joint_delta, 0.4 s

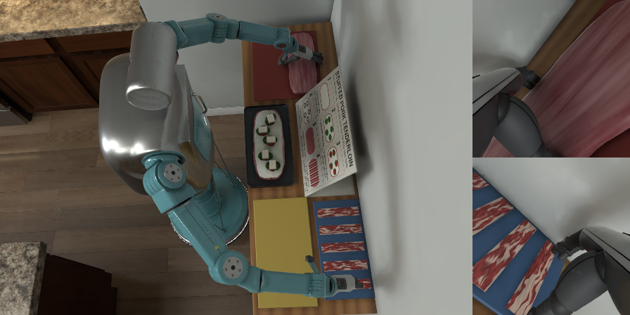R joints 50 59 -69 52 89 -27 -9, 521 -544 917, 0 0 -100, 100 -7 0, 96, tips 15 -13 123, 21 106 124, 4 106 125. L joints 44 39 -54 51 50 -36 5, 560 411 860, -5 13 -99, -99 10 6, 96, tips 15 36 107, 21 -132 106, 4 -132 107. Torso joints 451. Base. Camera 288 -636 2367, -4 39 -92, 99 -11 -9

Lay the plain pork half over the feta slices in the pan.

R501499500500499500501500t500500500i500499500m500500500 L477534519550540519490500t500499501i499504503m500503501 B500500500
